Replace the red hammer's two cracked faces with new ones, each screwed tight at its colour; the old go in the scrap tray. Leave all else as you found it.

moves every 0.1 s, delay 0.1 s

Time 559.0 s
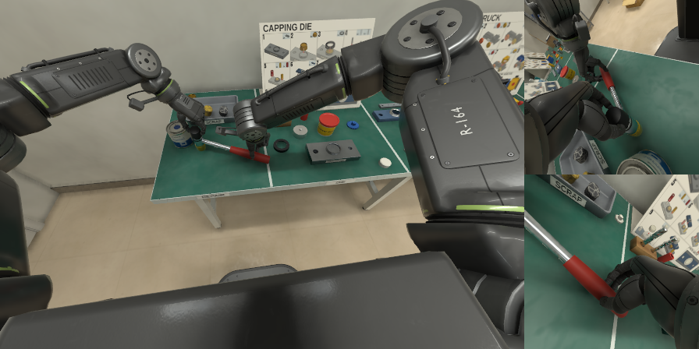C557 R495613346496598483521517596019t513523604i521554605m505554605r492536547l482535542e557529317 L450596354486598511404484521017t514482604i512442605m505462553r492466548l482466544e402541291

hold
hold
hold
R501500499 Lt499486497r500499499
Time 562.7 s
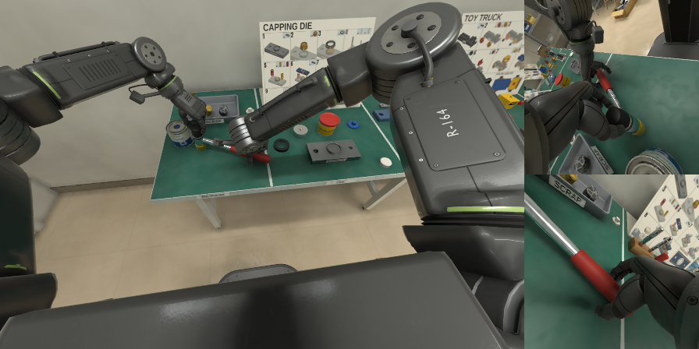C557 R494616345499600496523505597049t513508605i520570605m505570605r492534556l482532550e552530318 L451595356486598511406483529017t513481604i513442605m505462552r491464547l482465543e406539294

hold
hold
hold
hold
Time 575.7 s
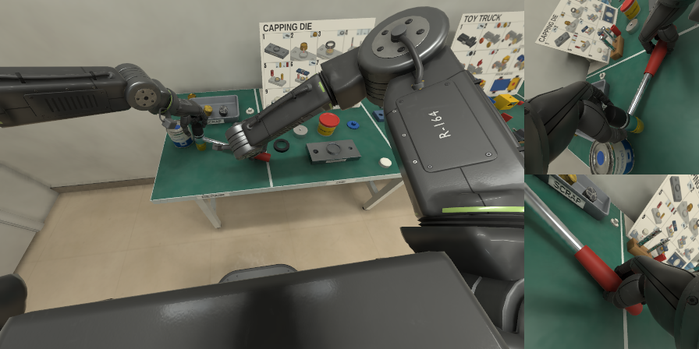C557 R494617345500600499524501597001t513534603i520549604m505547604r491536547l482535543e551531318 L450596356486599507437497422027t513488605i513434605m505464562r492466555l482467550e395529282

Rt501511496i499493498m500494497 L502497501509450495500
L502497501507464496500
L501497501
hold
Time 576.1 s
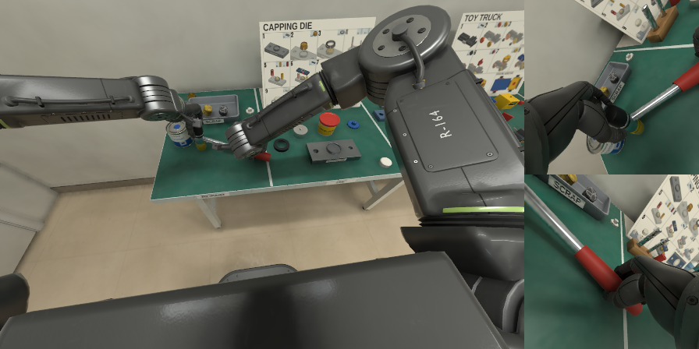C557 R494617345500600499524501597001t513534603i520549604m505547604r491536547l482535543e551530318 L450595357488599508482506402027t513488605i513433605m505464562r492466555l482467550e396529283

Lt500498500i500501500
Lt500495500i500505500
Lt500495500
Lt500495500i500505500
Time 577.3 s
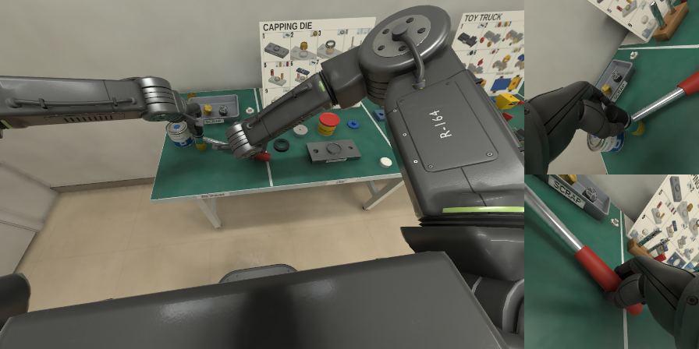C557 R494617345500600499524501597001t513534603i520548604m505547604r491536547l482535543e551530318 L450595357488599509483506402016t513478604i512436605m505464562r492466555l482467550e396529283

L501499498494545504500r500500497
L501499498494552504500t500492498i501510499m500500497l501499498
L501499499494556504500t500491498i501511499m500500497r500500498l500500498
L501499500494557504500t501489497i502512498r500500498l500500498
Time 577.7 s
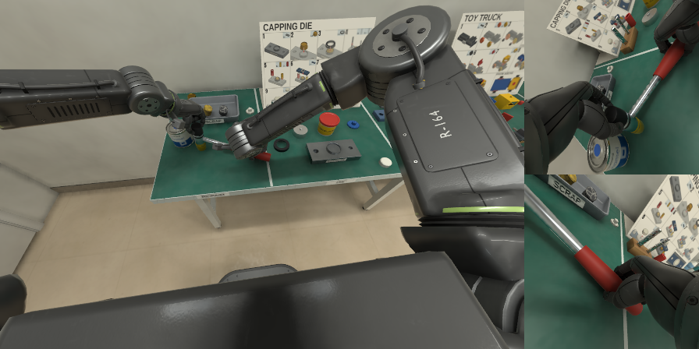C557 R494617345500600500524500597001t513534603i520548604m505547604r491536547l482535543e551530318 L450595356487599507440498420015t513478604i512437605m506464558r492466552l483467547e394529281

L502499500494558504500t501487497i502513498m500500497r500500498l500500498e507527515
L502499499494558503500i502513497r500500498
L503499498493558503500m500500498r500500498l500499498
L503499497493554503500m500499498
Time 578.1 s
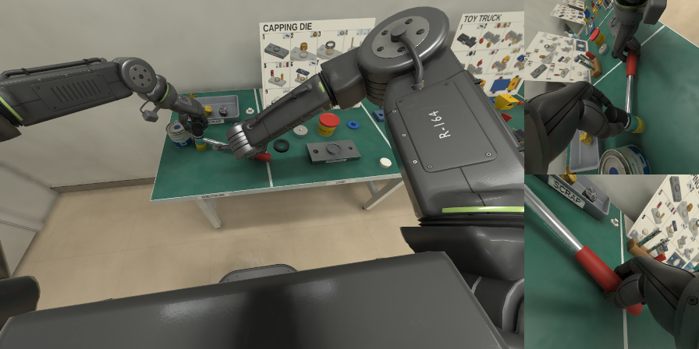C557 R494618345500600500524500597001t513534603i520548604m505547604r491536547l482535543e551531318 L450596356486599508405489470015t513478604i513438605m506464555r492466550l482467545e395537284

L503499497494547503500e530512526
L503499497496534502500i501510498r499499499l500499499
hold
hold
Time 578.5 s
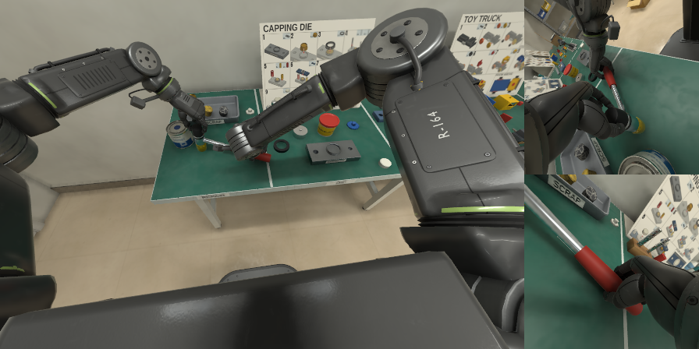C557 R494618345500600500524500597001t513534603i520548604m505547604r491536547l482535543e551531318 L450596356488599509402487517016t513480605i513440605m506463553r492466548l482465543e403542291

hold
Lm500500499r500499499
hold
Lt499487497i501508499
Lt500495499i501503500
Rt501511496i498492497 Lt500501500i500499500m500500501r500501501
hold
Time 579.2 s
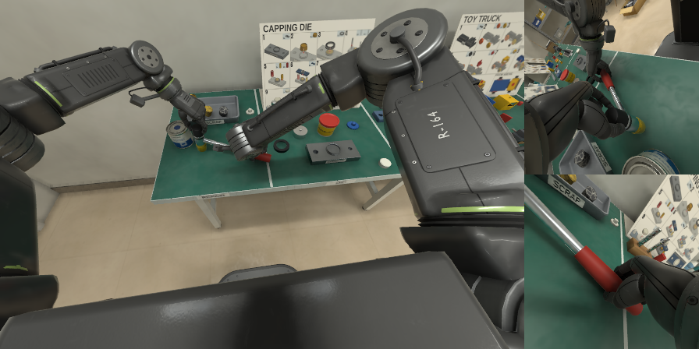C557 R494618345500600500524500597001t513534603i520548604m505547604r491536547l482535543e551531318 L450596356488599509403487522017t513481605i512440605m506463552r492465547l482465543e404543292

Lt500501500i500498500
Lt500501500i500497500
Lt501503500i500495500
Lt500507499i500495500m500501504r500500502l500501501
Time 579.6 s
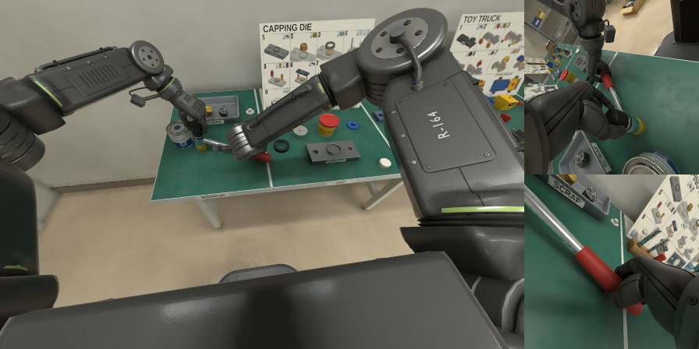C557 R494618345500600500524500597001t512534603i519548604m505547604r491536547l482535543e551531318 L451596356488599509403486522021t513484605i512438605m506463553r492466548l482465543e404543293

Lt500506499i500497500m500500505r500499504l500502505
Lt499503499m500500505r500500504l500501503
Lt499500500m500500505
L500499500500494500500r500500502l500500501
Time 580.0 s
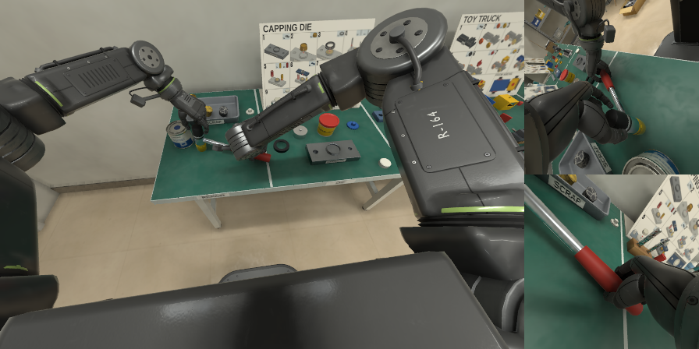C557 R494618345500600499524501597001t512534603i519548604m505547604r491536547l482535543e550531318 L451596356488599509403486522029t513490604i512434605m506463558r492465551l482467546e404543293

L501499501501486499500t500499500m500500503r500500502
L501499501503476498500
L500499500504467497500r500500502l500500501e481493484
L500499500506456496500l500500501
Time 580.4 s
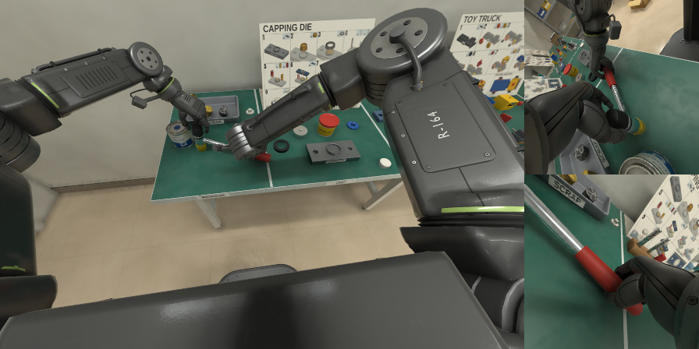C557 R494618345500600499524501597001t512534603i519548604m505547604r491536547l482535543e550531318 L451596356487599508401487510028t513489604i512434605m506463562r492466554l482467547e402542291

L500499500507447495500l501500503
L501499500508442495500e483472478
L502498499509440494500l500500501
L502498498509440493500e497472489
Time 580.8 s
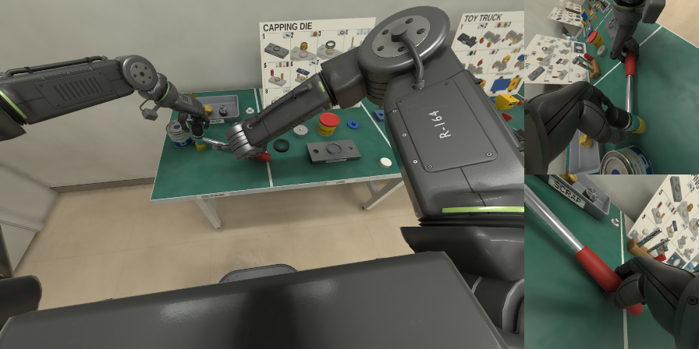C557 R494617345500600499524501597001t512534603i519548604m505547604r491536547l482535543e551530318 L450596357486599508410490458028t513489604i512433605m506463562r492466555l482467550e395536284

L502498498509440493500
L502498499509443493500
L502497500509448494500
L502497501507461496500
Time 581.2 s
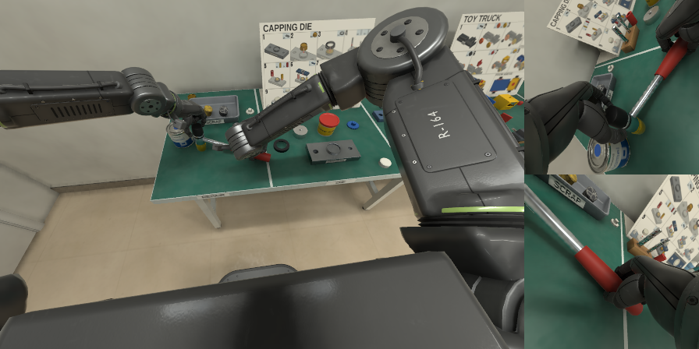C557 R494618345500600499524501597001t512534603i519548604m505547604r491536547l482535543e551531318 L450596357487599507453500412028t513489604i512433605m506463562r492466555l482467550e395529282

L501497501505476498500
hold
hold
Lt500495500i500505500
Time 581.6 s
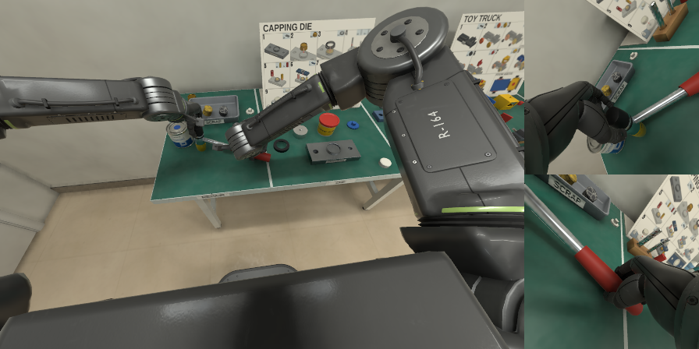C557 R494618345500600499524501597001t512534603i519548604m505547604r491536547l482535543e551531318 L450596357488599509485507401028t513489604i512433605m506463562r492466555l482467550e397529284

hold
Lt500495500
Lt500496500i500504500
Lt500496500i500504500
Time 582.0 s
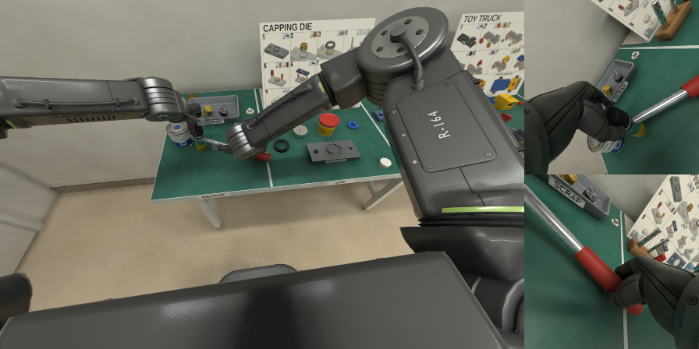C557 R494618345500600499524501597001t512534603i519548604m505547604r491536547l482535543e551531318 L450596358488599509486507401021t513484604i512438605m506463562r492466555l482467550e397529284

hold
Lt500498500i500502500
Lt500493499i501507499m500500499r500500499l501500499
Lt501488497i502512497m500500497r500500498l501500498
Lt501487497i502512497
Lt501486497i502513497m500500497r500500498l500500498
Lm500500497r500500498l500500498
Lr500500498
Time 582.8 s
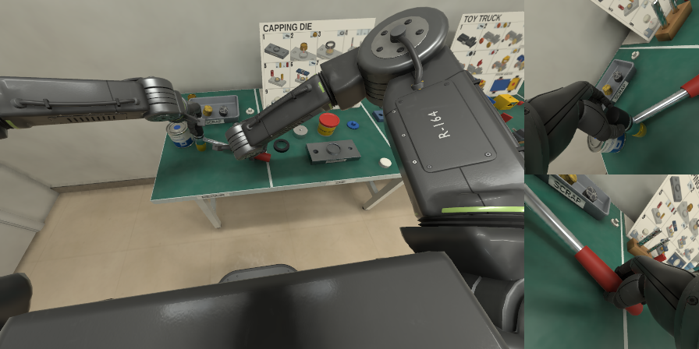C557 R494618345500600499524501597001t512534603i519548604m505547604r491536547l482535543e551531318 L450596358488599509486507401017t513481604i513441605m506463559r492466553l482467547e397529284

Li501513497m500500497r500500498l500500498
hold
Lm500500498r500500498l500499498
Lm500500498r500500498
L501500499499507501500
L501500499498518502500
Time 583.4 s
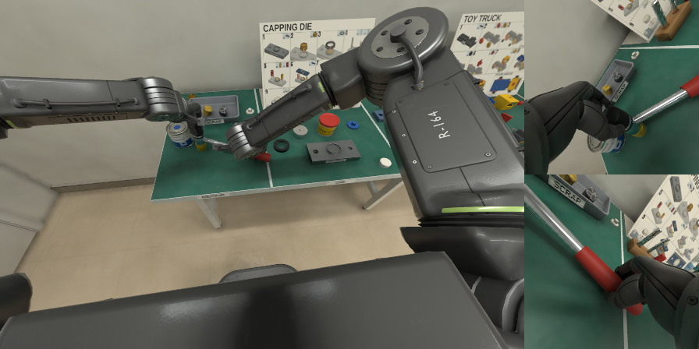C557 R494618345500600499524501597001t512534603i519548604m505547604r491536547l482535543e551531318 L450596358488599509486507401017t513481604i512441605m506463554r492466549l482466544e397529284

L500500498496531503500m500499499r500499499l500499499
L500500498494543503500
L500499499494550504500
L501499500494554504500
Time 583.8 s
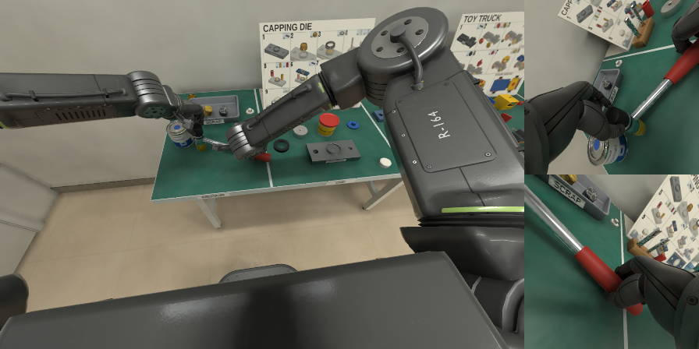C557 R494618345500600500524500597001t512534603i519548604m505547604r491536546l482535543e551531318 L450596357487599507454501411017t513481604i512441605m506462553r492465548l482465543e395529282

Ri500493498m500496498 L501499500494556504500t500487497r499499499
L501499500493557503500
L501500499493558503500e513528520
L501500498493558503500
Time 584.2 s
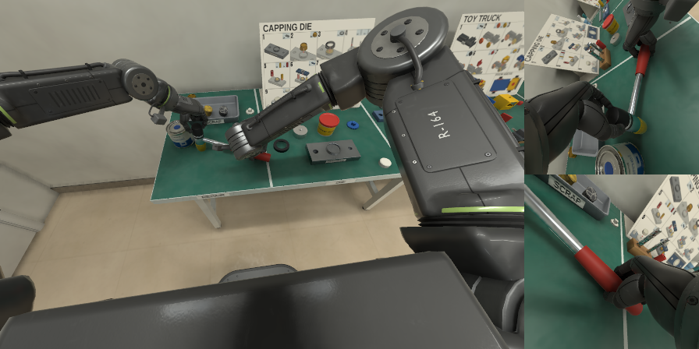C557 R494618345500600500524500597001t513534603i520548604m505547604r491536547l482535543e551531318 L450596357486599508412491452017t514481604i512441605m506462553r491464547l482465543e394535283

L502500498493554503500
L502500498494548503500
L502499498495536502500
hold
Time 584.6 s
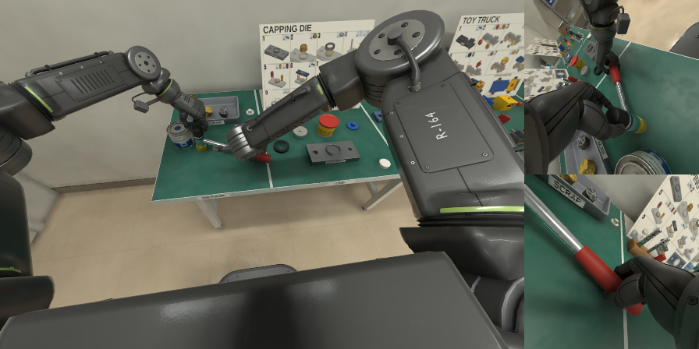C557 R494619345500600499524501597001t513534603i520548604m505547604r491536547l482535543e550531318 L450597357488599509401487508017t514481604i512441605m506462553r491464547l482465543e401542290

L501500498498510501500
hold
hold
hold
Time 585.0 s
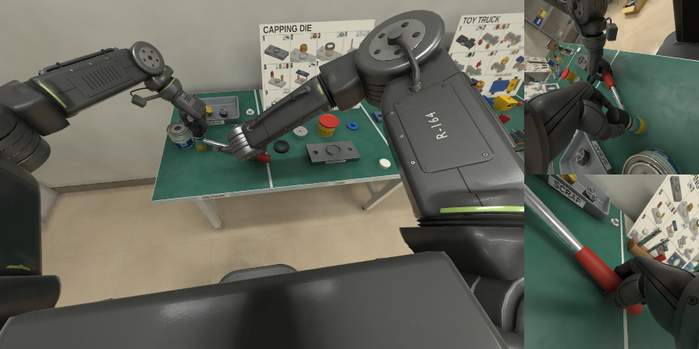C557 R494619345500600499524501597001t513534603i520548604m505547604r491536547l482535543e550531318 L450597357488599508403487521017t514481604i512441605m506462553r491464547l482465543e405544293

Lt498487497
Lt499494499i501506499
Lt501500500i500499500
Lt500501500
Lt500501500i500498500
Lt500502500i500498500
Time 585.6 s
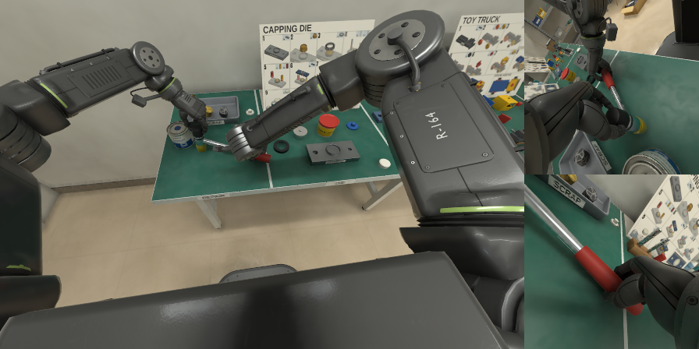C557 R494619345500600499524501597001t513534603i520548604m505547604r491536547l482535543e550531318 L450597357488599508403487521020t514483605i512439605m506462553r491464547l482465543e405544293

Lt500503500i500497500
Lt499505500i500495500m500501504r500501503l500500502
Lm500501506l500502504
Li500497500m500501506r501502504l500501503
Lm500500505r500501504l501501504
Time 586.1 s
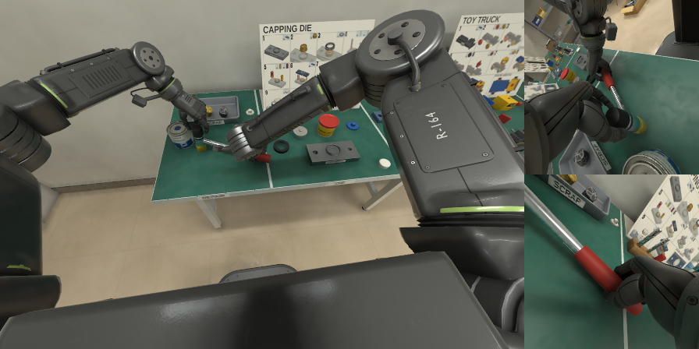C557 R494619345500600499524501597001t513534603i520548604m505547604r491536547l482535543e550531318 L450597357488599508403486521027t513488605i512434605m506463558r491465550l482466546e405544293

L501499498501496500500r500501504l501501503
L502499499502488499500m500500502r500499503
L501499499503478498500r500500502
L501499499504469497500l500500501
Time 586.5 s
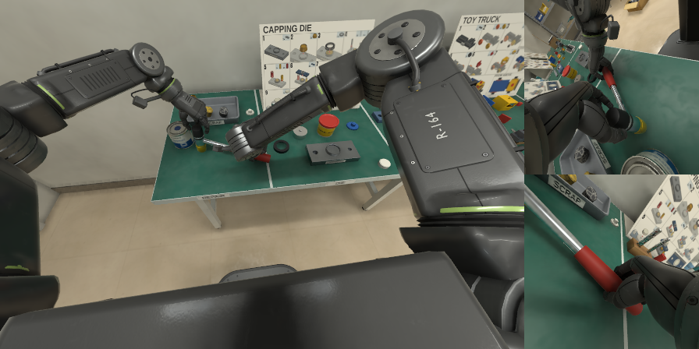C557 R494619345500600499524501597001t513534603i520548604m505547604r491536547l482535543e550531318 L451597357488599508402487514028t513489605i512434605m506463562r492466554l482467549e404544292

L500499499505459497500e477490480
Rt502511496i498492497 L500499499507449496500
L500499500508442495500
L501499499509439494500m500500501e488470482
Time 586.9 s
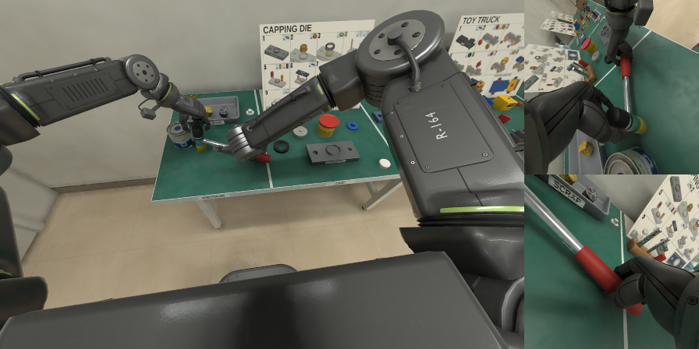C557 R494619345500600499524501597001t513534603i520548604m505547604r491536547l482535543e550531318 L450597357486599508406489469028t513489605i512434605m506463562r491466555l482467550e397541287

L502498498509438493500
L502498498509437493500
L502497499509441493500
L502497500509447494500
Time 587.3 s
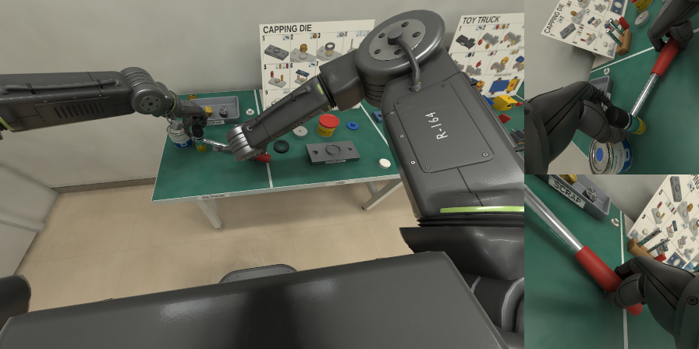C557 R494619345500600499524501597001t513534603i519548604m505547604r491536547l482535543e550531318 L450597357486599507446498416028t513489605i512434605m506463563r491466555l482467550e394532282

L502497501508460496500
hold
L501498500503488499500
L500499499t500499500i501500500
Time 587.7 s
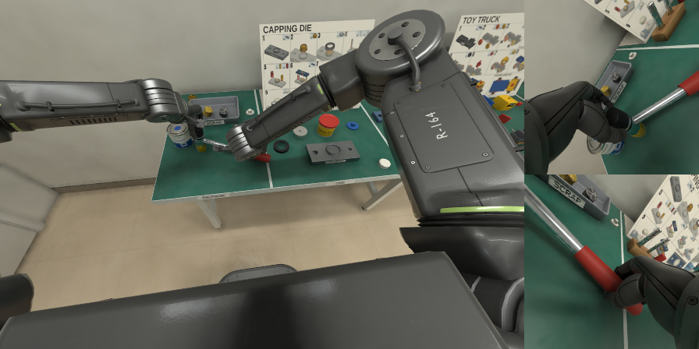C557 R494619345500600499524501597001t513534603i519548604m505547604r491536547l482535543e550531318 L451597358488599508484506401028t513489605i512434605m506463563r491466555l482467550e396531284

Lt500495500i501505500
hold
Lt500495500i500505500
Lt500495500i500504500
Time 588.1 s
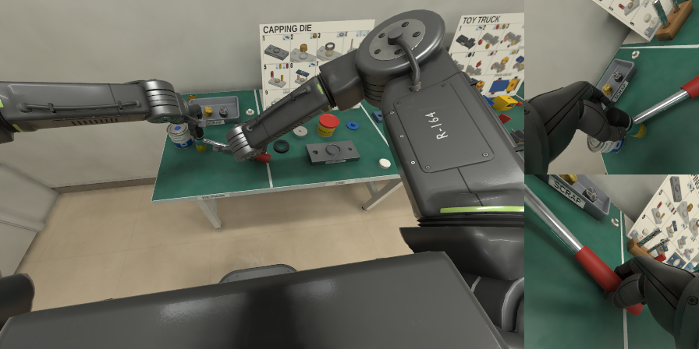C557 R494619345500600499524501597001t513534603i519548604m505547604r491536547l482535543e550531318 L450597358488599509487507401022t513485605i513438605m506463563r491466555l482467550e397532284

Lt500495500i500504501
Lt500500499i500504500
Lt500496499
Lt501491498i501508498m500500498r500500498l500500499
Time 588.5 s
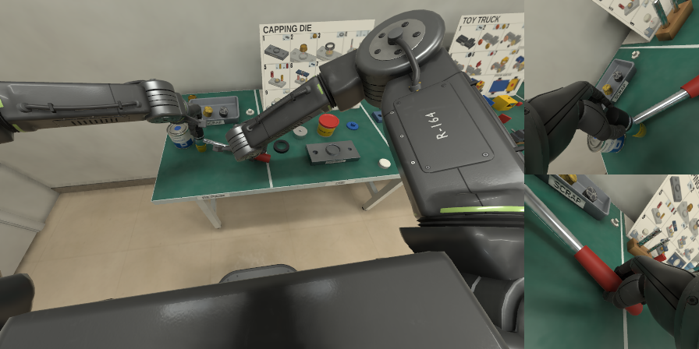C557 R494619345500600499524501597001t513534603i519548604m505547604r491536547l482535543e550531318 L450597358488599509487507401019t513483605i513440606m506463563r491466555l482467550e397532284

Lt501485497i502512497m500500497l500500498
Lr500500497l501500498
Lt500485497i501513497m500500497l501500498
Lm500500497r500500498l501500498
Lt501486497r500500498l500500498
L501499499499507501500m500500497r500500498l500500498
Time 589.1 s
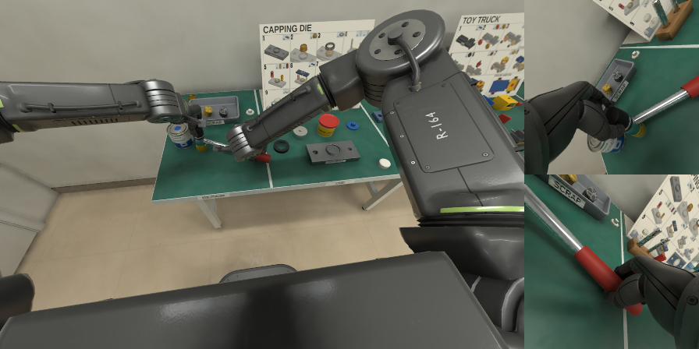C557 R494619345500600499524501597001t513534603i519548604m505547604r491536547l482535543e550531318 L450597358488599509487507401017t513481604i513441605m506463558r492466552l483467547e397532284

L501499499498518502500e497497496
L501499499496532503500m500500497r500500498l500500498
L501500498494544503500
L501499499494551504500
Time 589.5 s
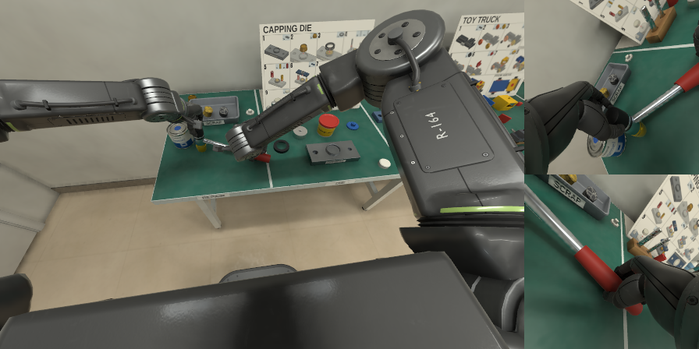C557 R494619345500600499524501597001t513534603i519548604m505547604r491536547l482535543e550531318 L451597358487599508472504404017t513481604i512441605m506463555r492467550l482467545e396531283

Rt500511495 L501499500494555504500t500486497m500499498r500499499l500499499
L501499500494556504500
L501499500494557504500
L501499499493558503500
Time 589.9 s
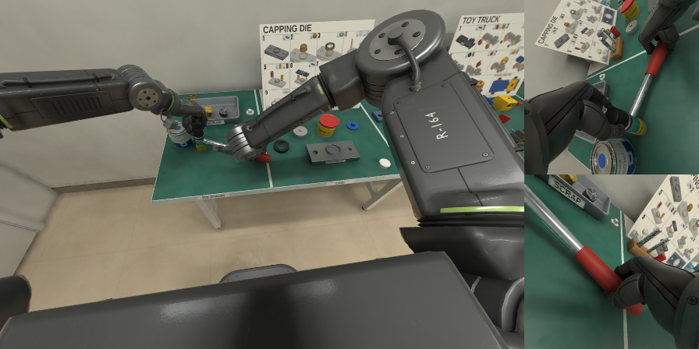C557 R494619345500600500524500597000t513534603i519548604m505547604r491536546l482535543e550531318 L451597357486599508425495434017t513481604i512441605m506462553r492466548l482466544e394533283

L501499498493558503500t499487497r500499499l500499499e522524525
L502499498493555503500
L502499497494549503500
L502499497495536502500
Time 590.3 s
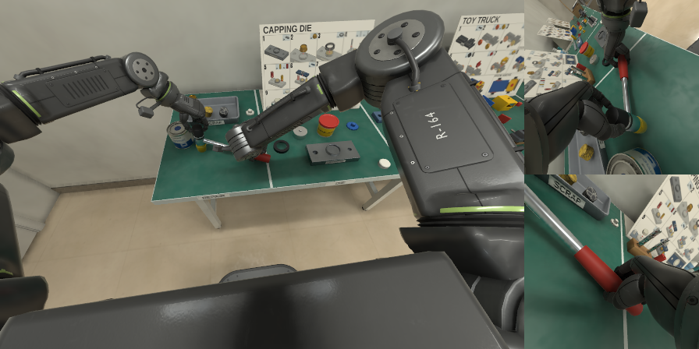C557 R494619345500600499524501597000t513534602i519547604m505546604r491536546l482535543e550531318 L450597357487599509401488489017t514481605i512441605m506462552r492465547l482465543e399541288

L502499497497522502500
hold
hold
hold
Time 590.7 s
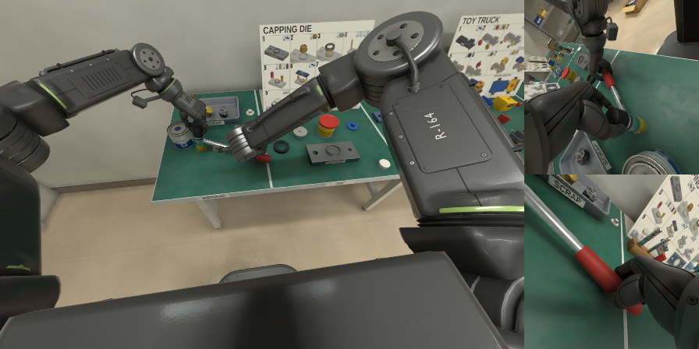C557 R494619345500600499524501597000t513534602i519547604m505546604r491536546l482535543e550532318 L451597357488599509403487521017t514481605i512441605m506462552r492465547l482465543e405544293

Lt498486496i503513496r499499499
Lt498486497
Lt499493499i501506499r500499500
L500499499500500500500t501500500i499499500r501501501
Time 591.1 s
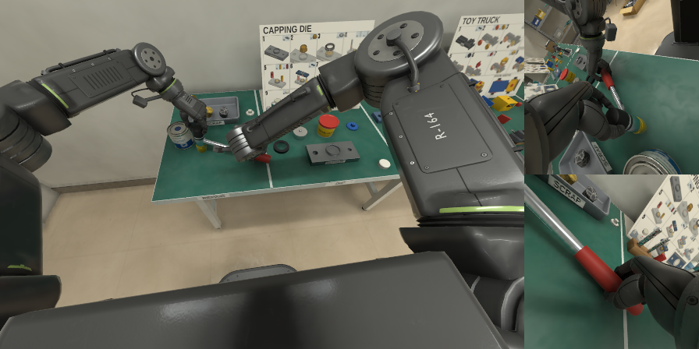C557 R494619345500600499524501597000t513534602i519547604m505546604r491536546l482535543e550532318 L451598357488599508403486522017t513482605i513442605m506462552r491464547l482465542e405544293

Lt502500500i499498500
Lt501501500i499498500
L501499499t501502500i500498500
Lt501503500i500497500
Lt500506500i500493500m500501504r499500503l500501501
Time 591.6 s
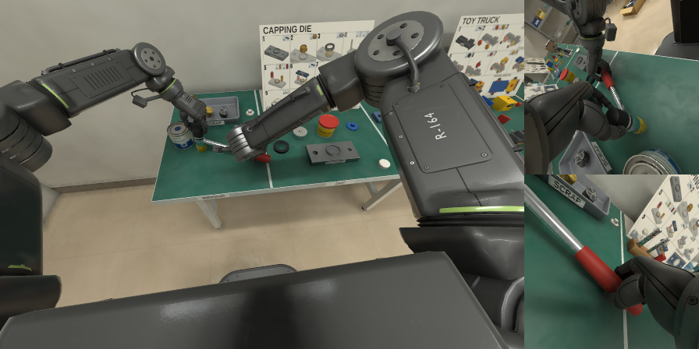C557 R494619345500600499524501597000t513534602i519547604m505546604r491536546l482535543e550532318 L451598357488599508403487522021t513484605i512439605m506462552r492465548l482465543e405544293

Lt499504500m500501505r500501503l500502504
Lm500500505l500501503
Li500499500m500500505r500501504l501501505
L501499499501495500500m500500505
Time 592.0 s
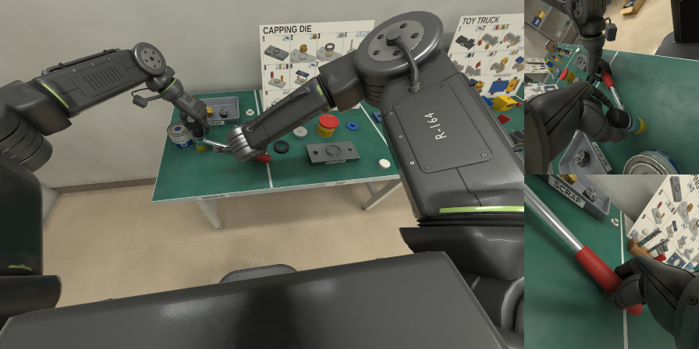C557 R494619345500600499524501597000t513534602i519547604m505546604r491536546l482535543e550532318 L451597357488599508403486522028t513489605i512433605m506463557r492466550l482467545e405544293

L501499499502488499500r500500503l501500503
L501499499503478498500r500500502e486495489
L500499499504469497500l500500501
L500500499505459497500
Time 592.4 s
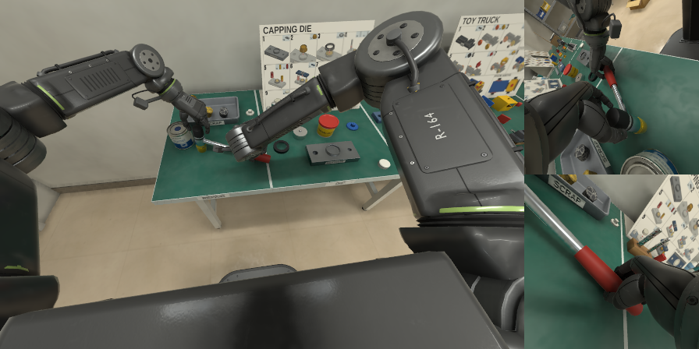C557 R494619345500600499524501597000t513534602i519547604m505546604r491536546l482535543e550532318 L451597357488599509402487512029t513489605i512433605m506463562r492466554l482467549e403543292

L500499499507449496500r500500501e477482477
L501499499508442495500
L501498499509439494500
L502498498509439493500e495472488
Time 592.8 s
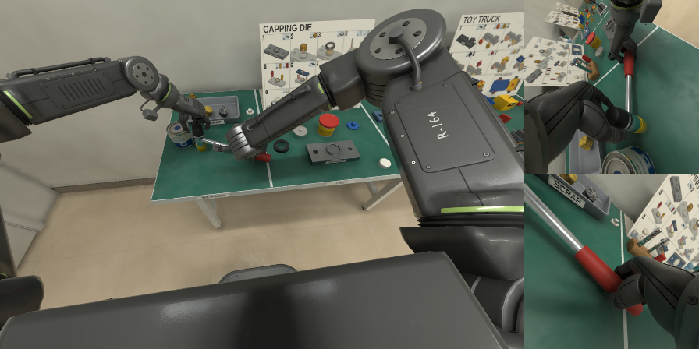C557 R494618345500600499524501597000t513534602i519547604m505546604r491536546l482535543e551531318 L450597357485599508408490461029t513489605i512433605m506463562r492467555l482467550e396537285

L502498498509440492500
L502498499509443493500
L502498500509448494500
L501497501508458496500
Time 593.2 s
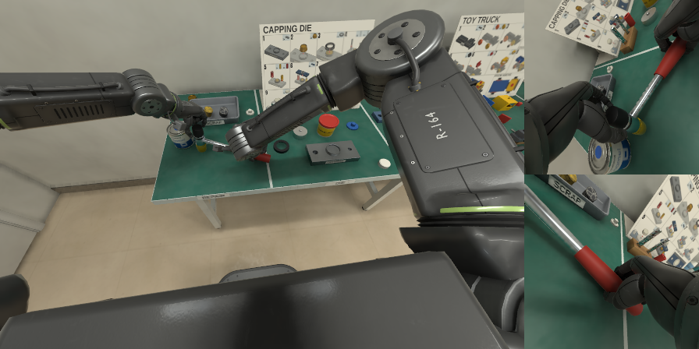C557 R494619345500600499524501597000t513534602i519547604m505546604r491536546l482535543e550531318 L450597357487599507451500413029t513489605i512433605m506463562r492467556l482467550e395530282

L501497501505473497500
Rt500510497 L501498500
hold
L501499499501498500500t500495499i501505500
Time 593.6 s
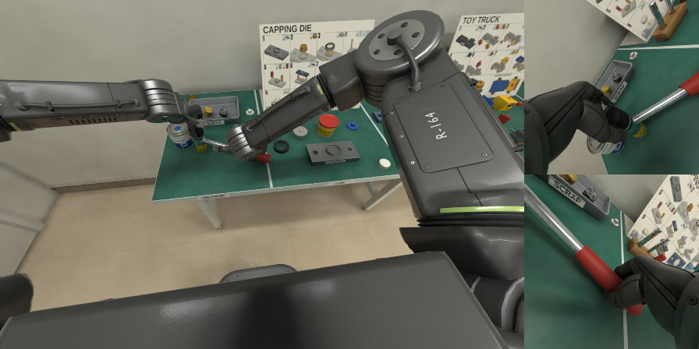C557 R494619345500600499524501597000t513534602i519547604m505546604r491536546l482535543e550531318 L450597358488599508485507401029t513489605i512433605m506463562r492467556l482467550e397531284

hold
Lt500495500i500505500
Lt500496500i500504500
Li500504500
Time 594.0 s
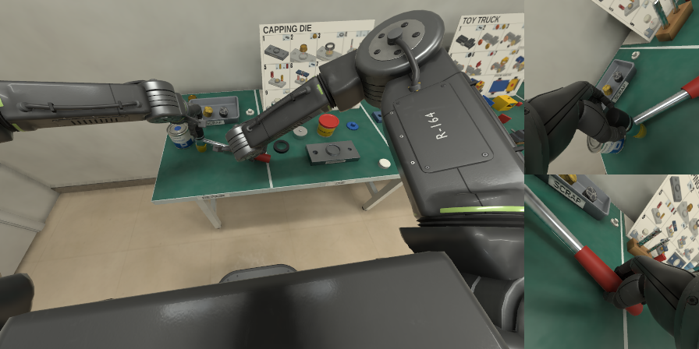C557 R494619345500600499524501597001t513534603i519547604m505546604r491536546l482535543e550531318 L450597358488599509487507401022t513485604i513438605m506463562r492467556l482467550e397531284

Lt500496500i500504500
Lt500501500i500504500
Lt500497500
Lt500491498i501508498m500500498r500500498l500500499
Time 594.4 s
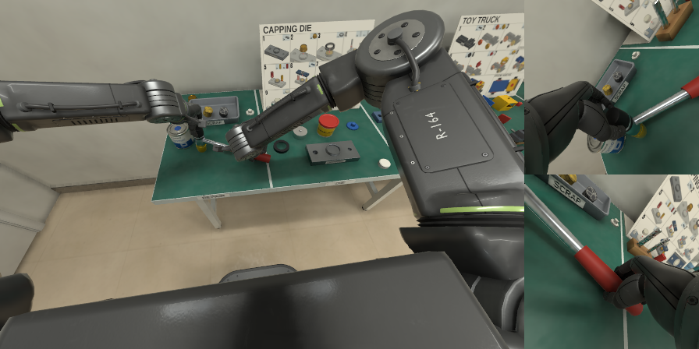C557 R494619345500600499524501597001t513534603i519547604m505546604r491536546l482535543e550531318 L450597358488599509487507401019t513484605i513441605m506463562r492467556l482467550e397531284

Lt501485497i502511497m500500497l500500498
Rt501511496 Li502511497r500500497
Lt501485497i502513497m500500497l501500498
Li501513497r500500498l501499498
Lm500500497r500500498
hold
Lt501487497m500500497r500500498l500500498
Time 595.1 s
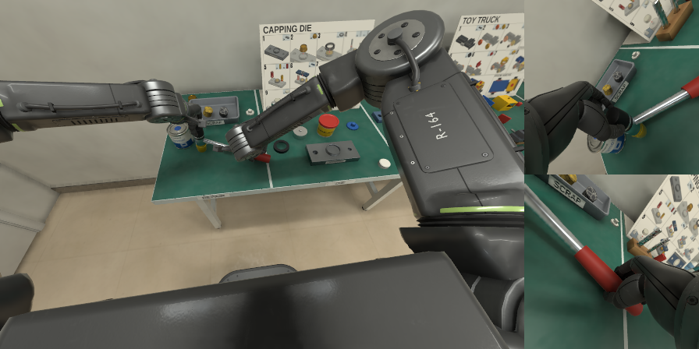C557 R494619345500600499524501597001t513534603i519547604m505546604r491536546l482535543e550531318 L450597358488599509487507401017t513481604i513442605m506463556r492467551l483466546e397531284

hold
L500499499499505501500m500500498r500500498l500500498
L500499499498516502500
L501500499496529503500
L501500498494541504500t499486497m500499499r499499499l500499499
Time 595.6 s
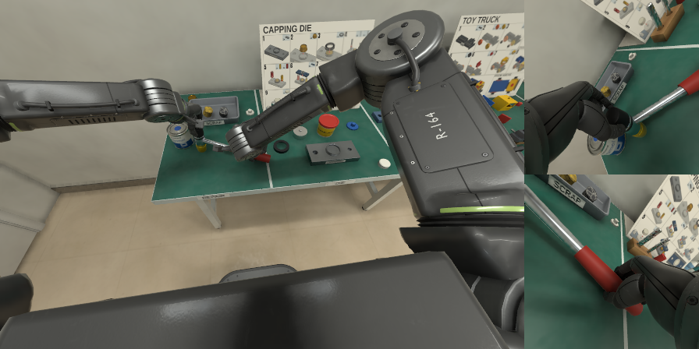C557 R494619345500600499524501597001t513534603i519547604m505546604r491536546l482535543e550531318 L450597358487599509478506403017t514482604i512442605m506463554r492467549l483466544e396531284

L501500498494549504500
L501499499494554504500
L501499500494556503500
L501499500494557503500t500487497r500499499l500500499
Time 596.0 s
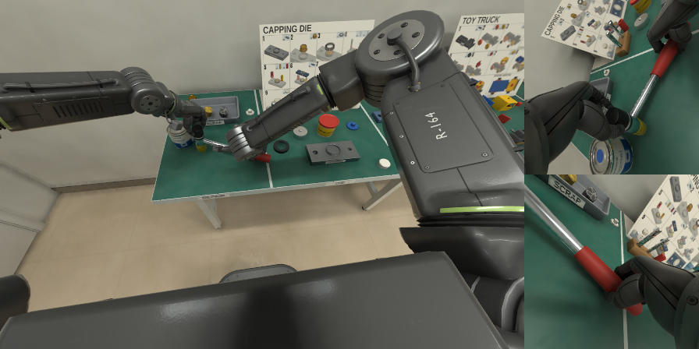C557 R494619345500600500524500597001t513534603i519547604m505546604r491536546l482535543e550532318 L451597357486599508433496426017t513481604i512442605m506462553r491466548l482465543e394531282

L501499499493557503500
L501499498493558503500e521524524
L502500498493555503500
L502499498494550503500
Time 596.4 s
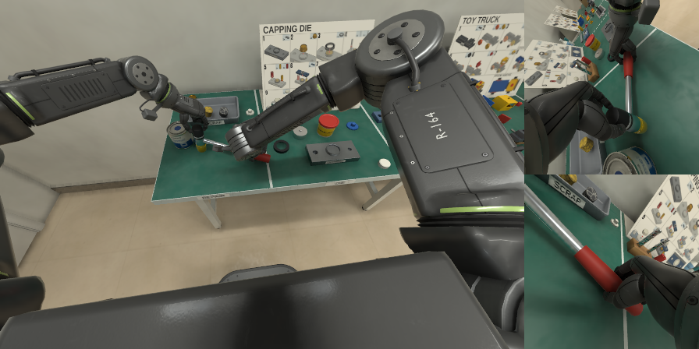C557 R494619345500600499524501597001t513534603i519547604m505546604r491536546l482535543e550531318 L450597357487599509403489479017t514481604i512441605m506462553r492465547l482465542e397540286

L502499498495539502500
L502499498496524502500
L501499498498512501500
L501500498
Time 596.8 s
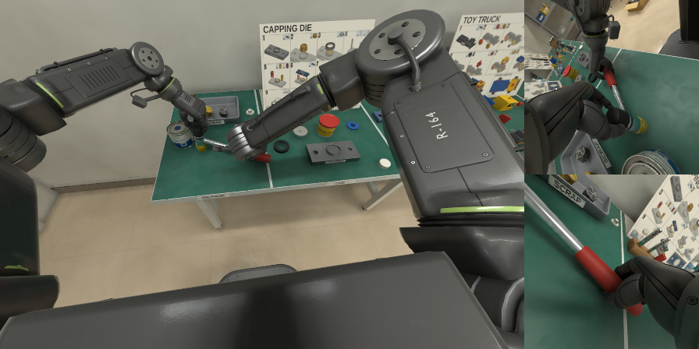C557 R494619345500600499524501597000t513534603i519547604m505546604r491536547l482535543e550531318 L451597357488599509403487519017t514481604i512442605m506462553r492465547l482465542e404543292

Lt498487497r500499500
hold
hold
Lt499492498i501507498
